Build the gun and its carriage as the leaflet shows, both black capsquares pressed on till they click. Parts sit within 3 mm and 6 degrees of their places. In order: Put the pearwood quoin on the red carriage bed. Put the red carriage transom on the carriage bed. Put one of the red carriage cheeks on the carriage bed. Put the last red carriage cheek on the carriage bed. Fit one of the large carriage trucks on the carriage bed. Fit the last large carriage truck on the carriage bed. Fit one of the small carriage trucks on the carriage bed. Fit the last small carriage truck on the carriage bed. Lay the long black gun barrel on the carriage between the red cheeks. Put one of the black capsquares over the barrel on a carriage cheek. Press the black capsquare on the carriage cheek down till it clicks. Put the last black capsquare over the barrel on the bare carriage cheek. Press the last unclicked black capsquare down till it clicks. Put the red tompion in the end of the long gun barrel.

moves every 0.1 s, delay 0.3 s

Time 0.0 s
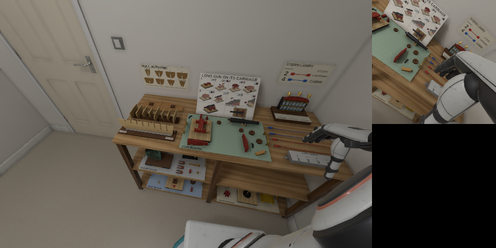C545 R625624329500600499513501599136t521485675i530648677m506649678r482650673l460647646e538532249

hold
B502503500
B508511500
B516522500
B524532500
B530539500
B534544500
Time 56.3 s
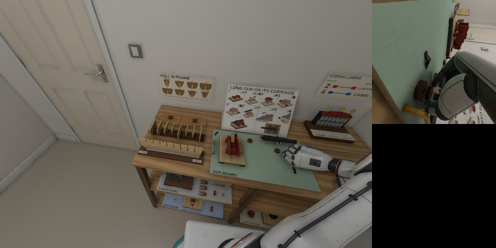C545 R650683371512558581401501514022t521537677i521598679m509562605r486557594l470555584e606572283

Rt500505498i501494498m500500498r500500498l500500499
R499499500t501509497i502490497m500499495r500500496l501500496
R499497499t501510498i502489498m500499495r500500496
R499494499i502489497m500500495r500500496l501501496
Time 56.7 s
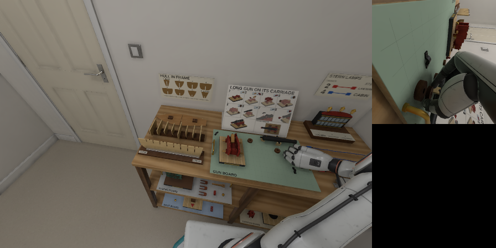C545 R650683371512558581401502514017t521539677i521595679m509562606r486557594l470555584e606572283

R499490499t501508499i501492498m500500495r500500496l501501496
R499488499t500506499i500495499m500500496r500500496
R499487499t501505499i500497499m500500496r500501496l500501497
R499487500m500501497r499501497
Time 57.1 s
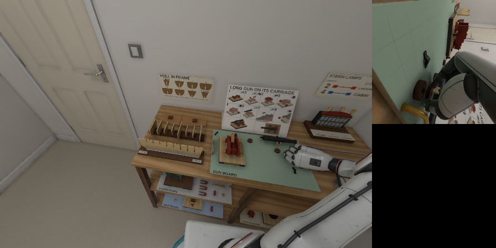C545 R650682371512558581401502514016t521540676i522593678m509561600r486557589l470556580e605571283

R499488500r499502498
R499493500t500505499m500501500
hold
hold
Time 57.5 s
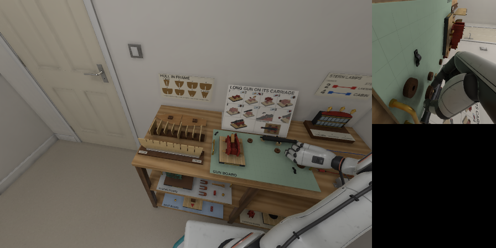C545 R650677371513558580401502514017t522539677i522594678m509562594r486557584l470557576e604568282

hold
R497491498503497496500
R494483498506495490500
R491480497510492484500i500495499r500501500l500500501
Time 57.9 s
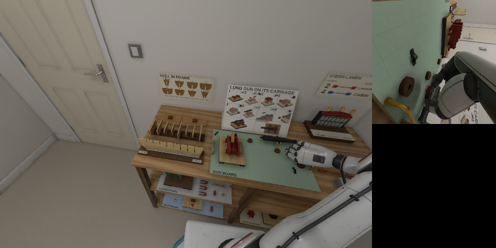C545 R650676371512558580401502514017t521540677i522594678m509563594r486559584l470558576e603567282

R487482497512489479500t501506499i501494499
R484485496513487477500t501507499i501493499m500500498r500501498l500501499
R481489496514485477500t501508498i501492498m500501497r500501497l500501497
R480496496513485477500t501509498i501491498m500501497r500501497
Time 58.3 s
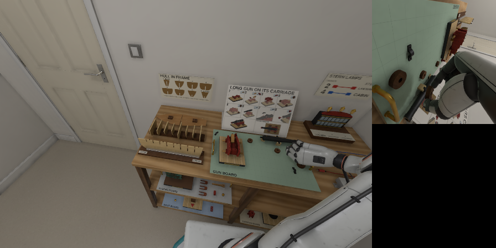C545 R647669371514546588402519506017t521540677i521594678m509563594r486559584l469558576e600562280

R480500497513485477500t501510498i501490498m500501497r499501498
R480501497513485477500r499501498l501501499
R482502497512485477500
R483501498512485477500
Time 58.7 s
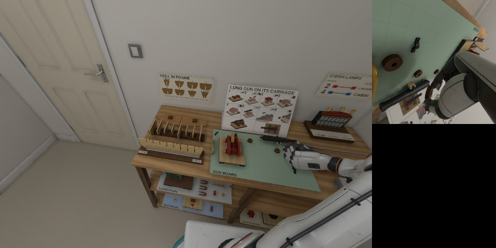C545 R639664370506522597416553493017t522540677i522593678m509564591r486560581l469559573e594556278

R483502498512484476500
R484501498511484476500
R485501499511485476500
R485500500512485476500
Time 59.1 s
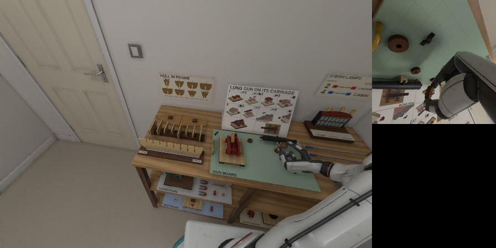C545 R630664369487503599442581490017t522540677i522593678m509564589r485561580l469560573e592554277

R485500499512484477500
R487499499511484477500
R487499500511485476500
R486498500511484476500
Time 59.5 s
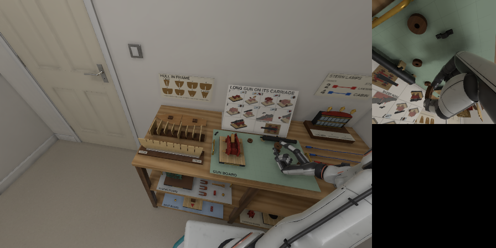C545 R622664369463494593478597497017t522540677i522593678m509564589r485561580l469560573e591553278

R486498500511484476500
R487497501511485477500
R486497501510484477500
R486497500510484476500
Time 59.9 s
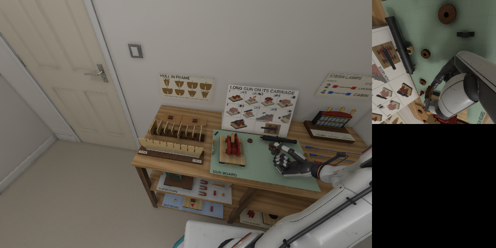C545 R615664368439497579513598513017t522540677i522593678m509564589r485561580l469560573e590553278

R485496500511484476500
R485496501510483477500
R485496501510483477500
R484496501510483477500
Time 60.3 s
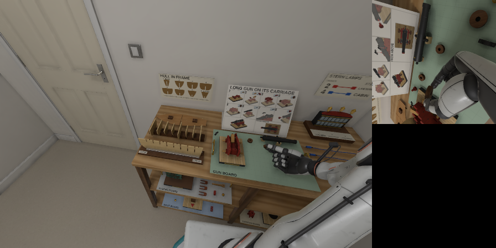C545 R608664368423511563541584535017t522540677i522593678m509564589r485561580l469560573e587551279

R483496500510483478500
R483496501510482477500
R483497501510482477500
R481500500509482478500
